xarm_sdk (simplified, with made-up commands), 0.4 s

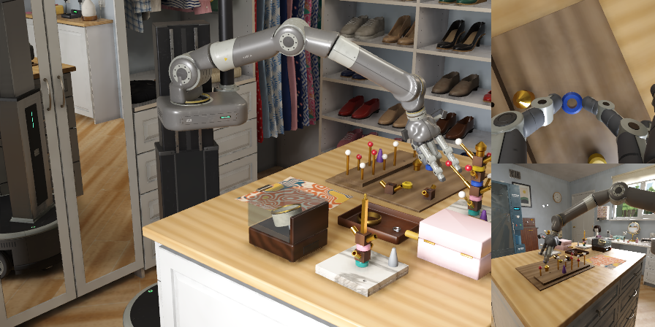R 467 704 62, -2 36 -93, 100 4 0, 28, tips 0 -28 176, 30 112 167, 0 23 178, -30 112 167. Base. Camera 2315 -416 823, -91 24 -34, 26 96 -2
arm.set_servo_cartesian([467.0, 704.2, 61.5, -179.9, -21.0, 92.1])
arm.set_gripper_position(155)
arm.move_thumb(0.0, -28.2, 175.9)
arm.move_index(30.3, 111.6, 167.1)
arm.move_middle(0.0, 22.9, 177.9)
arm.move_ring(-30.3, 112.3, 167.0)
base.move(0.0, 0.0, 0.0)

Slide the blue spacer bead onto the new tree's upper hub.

arm.set_servo_cartesian([461.0, 703.4, 67.1, -179.8, -20.9, 92.6])
arm.set_gripper_position(69)
arm.move_thumb(0.0, -24.1, 174.9)
arm.move_index(30.3, 107.8, 169.4)
arm.move_middle(0.0, 17.5, 176.6)
arm.move_ring(-30.3, 111.4, 167.4)
